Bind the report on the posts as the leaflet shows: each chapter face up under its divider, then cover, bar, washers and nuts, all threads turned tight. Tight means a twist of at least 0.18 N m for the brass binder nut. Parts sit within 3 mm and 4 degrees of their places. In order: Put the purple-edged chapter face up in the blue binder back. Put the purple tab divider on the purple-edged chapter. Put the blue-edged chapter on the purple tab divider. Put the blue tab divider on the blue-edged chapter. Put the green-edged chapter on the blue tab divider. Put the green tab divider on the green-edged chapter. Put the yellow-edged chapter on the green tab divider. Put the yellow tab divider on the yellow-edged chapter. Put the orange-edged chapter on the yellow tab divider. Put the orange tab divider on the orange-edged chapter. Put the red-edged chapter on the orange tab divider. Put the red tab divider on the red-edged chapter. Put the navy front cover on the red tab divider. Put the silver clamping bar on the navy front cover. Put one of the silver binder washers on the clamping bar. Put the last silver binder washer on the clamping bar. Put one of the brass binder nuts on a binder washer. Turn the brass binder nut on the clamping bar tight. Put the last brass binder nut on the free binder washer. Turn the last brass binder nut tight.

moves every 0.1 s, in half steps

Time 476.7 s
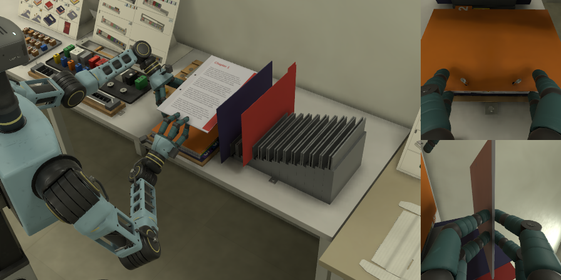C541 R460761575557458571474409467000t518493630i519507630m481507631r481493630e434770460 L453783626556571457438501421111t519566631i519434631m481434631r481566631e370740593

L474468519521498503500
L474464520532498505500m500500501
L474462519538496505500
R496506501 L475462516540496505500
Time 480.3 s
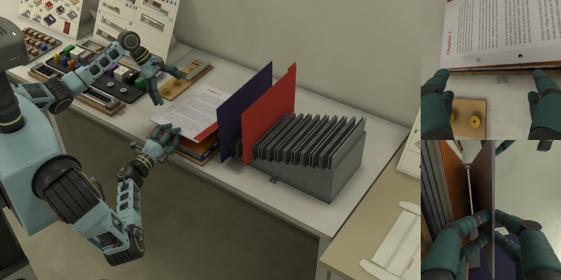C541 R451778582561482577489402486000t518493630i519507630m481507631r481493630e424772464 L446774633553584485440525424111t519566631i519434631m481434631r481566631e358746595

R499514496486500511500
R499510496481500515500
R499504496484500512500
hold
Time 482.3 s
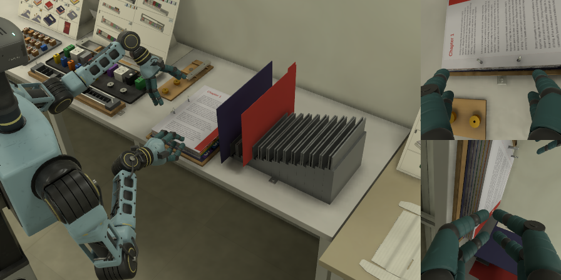C541 R456779568562529573494409541004t518490630i519511631m481511631r481490630e420775453 L446773633553584485440525424111t519566631i519434631m481434631r481566631e358746595

R587464434466488434500t500498501e590478438
R590462436466488434500r500499501
R590464438466488434500
R592464437466490434500r500499500
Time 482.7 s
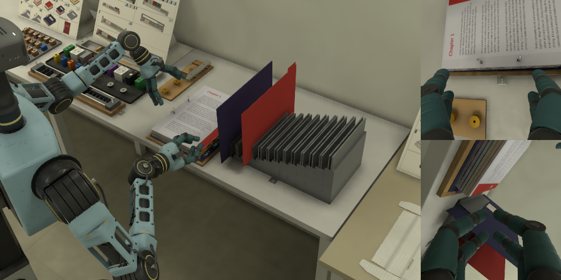C541 R471773558566519573459428556006t518489631i519511631m481511631r481489631e435771443 L446773633553584485440525424111t519566631i519434631m481434631r481566631e358746595

R590464438466488434500
R590464438468488434500
R590464438466488434500
R590464438466488434500e563432434
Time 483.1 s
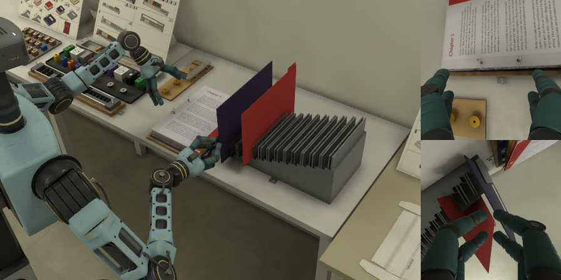C541 R485767548566509575434459563006t518488631i519511631m481511631r481488631e446763431 L446773633553584485440525424111t519566631i519434631m481434631r481566631e358746595

R588464438466488436500e557428437
R583466441470490441500e546432444
R572470450474492449500
R548480466482494465500
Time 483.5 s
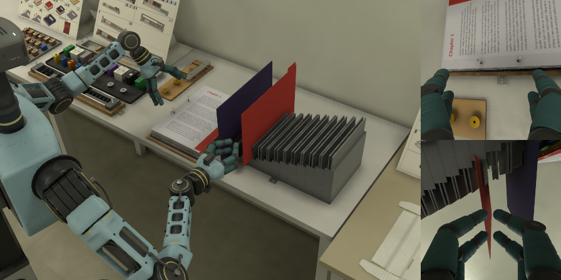C541 R499762539563501578422494563006t518488631i519511631m481511631r481488631e454751421 L446773632553584485440525424111t519566631i519434631m481434631r481566631e358746595

R525488482
R506496492496498493500
hold
hold
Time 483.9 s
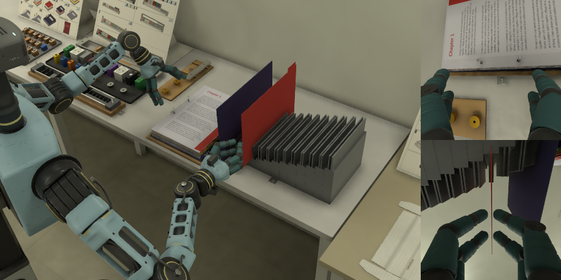C541 R501761537562500579421500562006t518488631i519511631m481511631r481488631e456749419 L446773633553584485440525424111t519566631i519434631m481434631r481566631e358746595

hold
R506500509
R515498519
R521498528
R522498532
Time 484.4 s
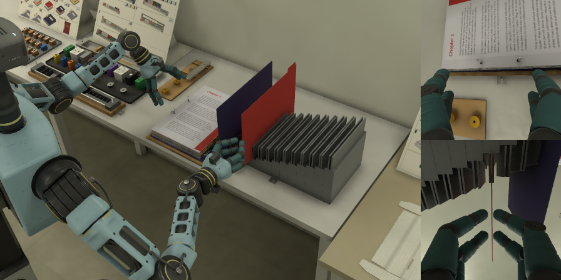C541 R503761540562500579421500562006t518488631i519511631m481511631r481488631e456750422 L446773633553584485440525424111t519566631i519434631m481434631r481566631e358746595

R521498530
R521498528
R515498519
hold
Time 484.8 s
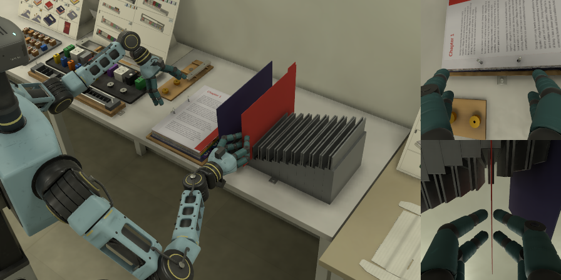C541 R506761545562500579421500562006t518488631i519511631m481511631r481488631e457751427 L446773633553584485440525424111t519566631i519434631m481434631r481566631e358746595

hold
Rt500505500i500496501m500496501r500505500
hold
Rt500505500i500496500r500505500
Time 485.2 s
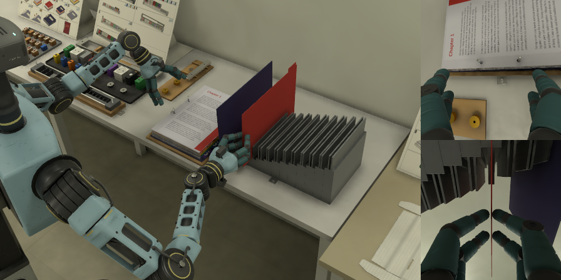C541 R507761545562500579421500562001t518492631i519509631m481509631r481491631e457751427 L446773633553584485440525424111t519566631i519434631m481434631r481566631e358746595

Rt500504500i500495500m500495500r500505500
Rt500509495i500485492m500485492r500514493
Rt500518489i500471481m500471481r500528482
R498494499t500525482i500463470m500463470r500536470
R498476499m500465471r500535471
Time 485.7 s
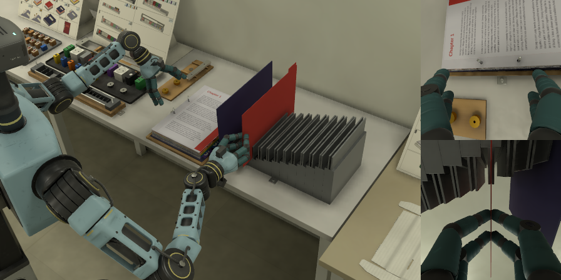C541 R507761545562500579421500562000t518495630i519506631m481505631r481495630e457751427 L446773633553584485440525424111t519566631i519434631m481434631r481566631e358746595

R498452499t500523484i500465472m500465472
R500424498501500498500t500523485r500534472
R500402498
R500382498505500497500
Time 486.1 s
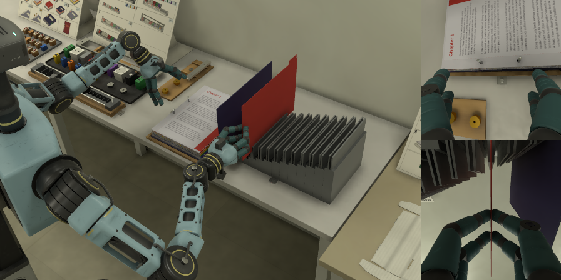C541 R507751545562500579421500562000t518495629i519506630m481505630r481495630e461747426 L446773633553584485440525424111t519566631i519434631m481434631r481566631e358746595

R498368499505500497500
R498360499505500495500e537440501
R498356499505500495500
R496354499505500495500
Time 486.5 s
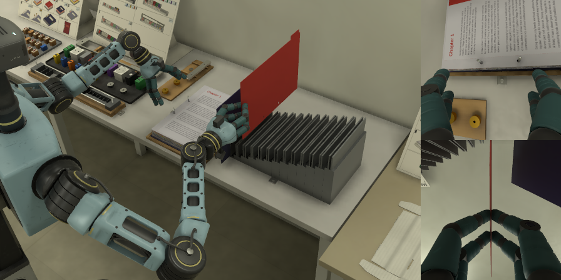C541 R507729545562497578422500562000t518495629i519506630m481505630r481495630e466738426 L446773633553584485440525424111t519566631i519434631m481434631r481566631e358746595

R490360502508500498500
R467388518514498509500
R441424537523496519500
R418468554529496528500
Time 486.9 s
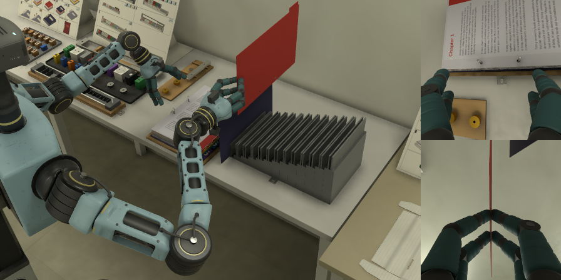C541 R503710548562494578421493561000t518495629i519506630m481505630r481495630e470733430 L446773632553584485440525424111t519566631i519434631m481434631r481566631e358746595

R406500563533496533500e490560589
R401522567533496535500
R399530567531496538500
R401530567531494538500 L498498499
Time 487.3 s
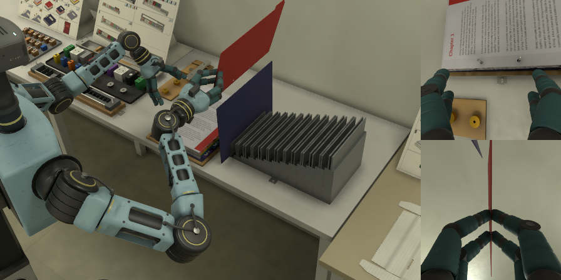C541 R488712559562492578424467556000t518495629i519506630m481505630r481495630e468743445 L446773633553584485440525424111t519566631i519434631m481434631r481566631e358746595

R400530565531494538500
R404536562531494538500
R409542558531496538500e431560574
R417552550531496538500e427556558
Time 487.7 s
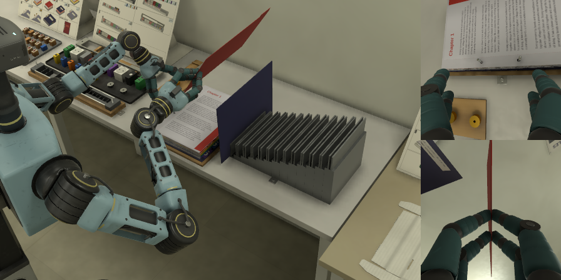C541 R472717569561492579433442546000t518495629i519506630m481505630r481495630e458754459 L446773633553584485440525424111t519566631i519434631m481434631r481566631e358746595

R424562545531496538500e426552542
R434576536533494537500e425552524
R445588529533494537500
R456600521531494536500
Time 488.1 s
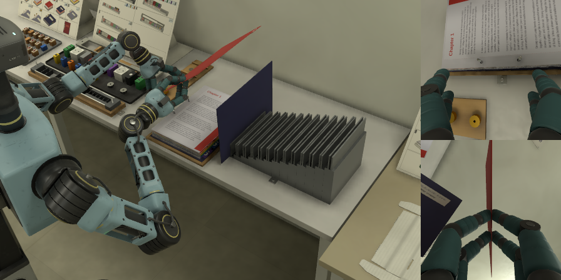C541 R461729577561490578446422532000t518495629i519506630m481505631r481495630e446763465 L446774633553584485440525424111t519566631i519434631m481434631r481566631e358746595

R462610515531494536500t500522486m500465471
R468616512531494538500e439534484
R469620509531494538500e443528487
R471620509531494538500e451520491
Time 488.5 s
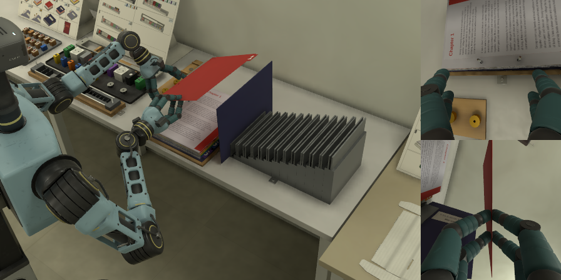C541 R456747580561489578464408516000t518495629i519506630m481505631r481495630e435769463 L446773633553584485440525424111t519566631i519434631m481434631r481566631e358746595

R471620509531494538500e456516496
R477610505529496534500e466510502
R482600504526496531500e477506505
R490586500521496528500
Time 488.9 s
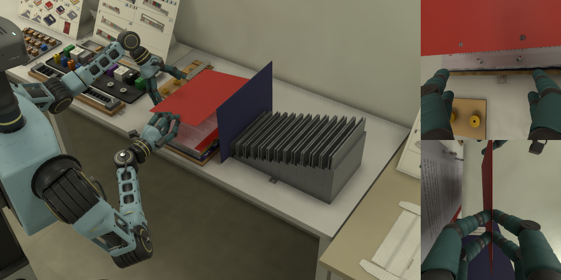C541 R452766581562488578482402499000t518495629i519506630m481505631r481495630e429771462 L446774633553584485440525424111t519566631i519434631m481434631r481566631e358746595

R496570499518496523500
R497546497512498516500
hold
hold
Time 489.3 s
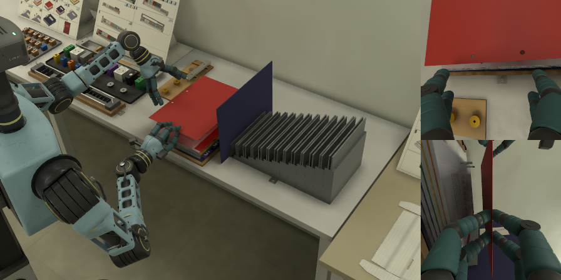C541 R451775581562488578492401491000t518495629i519506630m481505631r481495630e428772463 L446774633553584485440525424111t519566631i519434631m481434631r481566631e358746595

R500500498
hold
hold
R501494498491500506500
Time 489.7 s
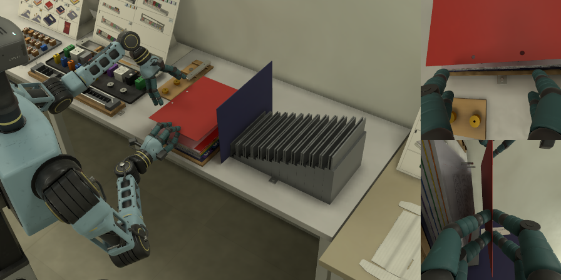C541 R451776581562489578493401491000t518495629i519506630m481505631r481495630e427772463 L446774633553584485440525424111t519566631i519434631m481434631r481566631e358746595

R504490499486500511500
R501494498486500511500
R501500498
R500508498
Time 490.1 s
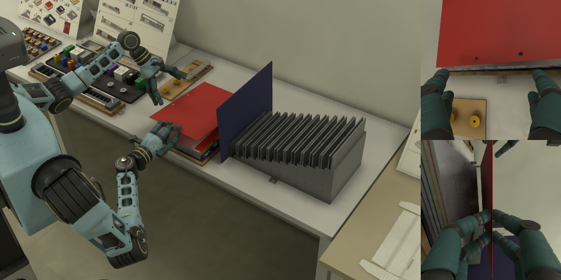C541 R452775581562498578498400498000t518495629i519506630m481505631r481495630e426772462 L446773633553584485440525424111t519566631i519434631m481434631r481566631e358746595

R500510498
R500514498
R499516496
R499520496500500500500
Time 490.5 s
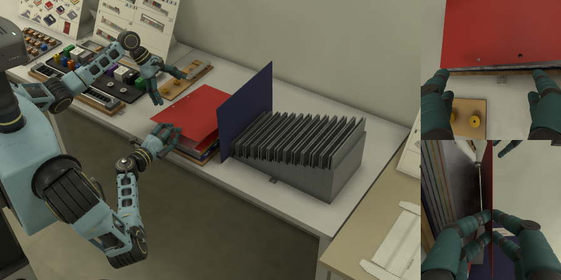C541 R452778582562498578499400498000t518495629i519506630m481506631r481495630e426772462 L446773633553584485440525424111t519566631i519434631m481434631r481566631e358746595

R499518496497500503500
R500516498490500509500
R500510498485500514500
R500506498486500511500
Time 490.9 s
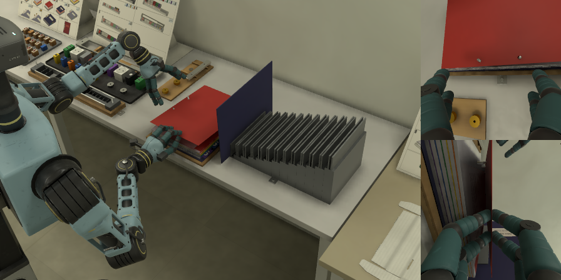C541 R452781582562503578502400503000t518495629i519506630m481505630r481495630e425773462 L446773633553584485440525424111t519566631i519434631m481434631r481566631e358746595

hold
R499500496
Rt500521487m500464470
hold
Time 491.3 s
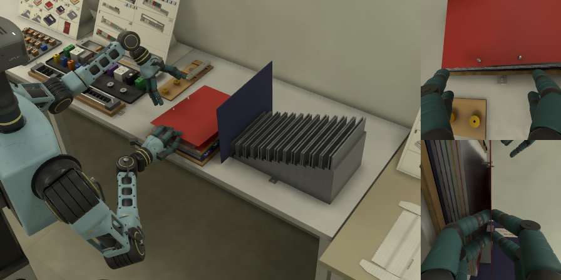C541 R452781581562508578505400506000t518495630i519505630m481505630r481495630e424773462 L446774633553584485440525424111t519566631i519434631m481434631r481566631e358746595

hold
R501496498488500511500t500511494i500480488m500480487r500520488
R502492500476500520500t500501500i500501500m500501500r500501500
R502494501467500526500t500498500i500502500m500502500r500498500
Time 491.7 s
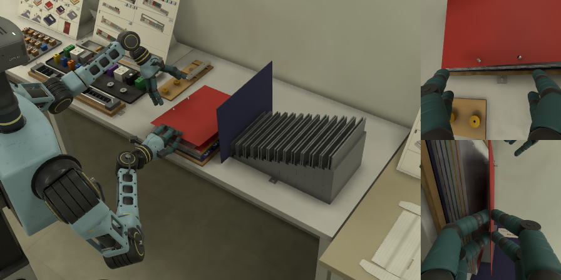C541 R452781581562518577511402514000t518494630i519507631m481507631r481494631e424773462 L446773633553584485440525424111t519566631i519434631m481434631r481566631e358746595

R498496499465500527500t500496500i500504500m500504500r500496500
R481502482474500520500
R469506462483498508500t500501500i500500499m500499500r500501500
R477502448485496487500t500501500i500500499m500500499r500500499e507506461
